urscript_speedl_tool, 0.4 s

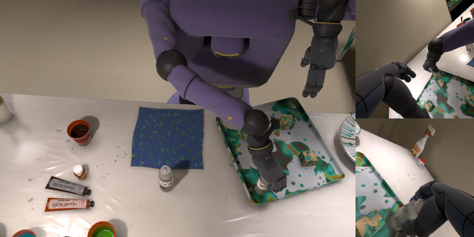R 262 850 367, 1 100 1, 49 0 -87, 35, tips 18 11 106, 26 61 107, 7 61 107. L 342 628 557, 0 100 0, 7 0 100, 83, tips 17 11 104, 26 -92 107, 7 -92 107. Camera 949, 0 83 56, 100 0 0

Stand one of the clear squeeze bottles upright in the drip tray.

speedl(in_tool([-0.004, -0.002, 0.001, 0.00, 0.00, 0.00]), a=5) # right
rq_move(193) # right
set_thumb([0.000, 0.000, 0.000]) # right
set_index([0.000, 0.000, 0.000]) # right
set_middle([0.000, 0.000, 0.000]) # right
speedl(in_tool([0.000, 0.000, 0.000, 0.00, 0.00, 0.00]), a=5) # left
rq_move(0) # left
set_thumb([0.000, 0.000, 0.000]) # left
set_index([0.000, 0.000, 0.000]) # left
set_middle([0.000, 0.000, 0.000]) # left
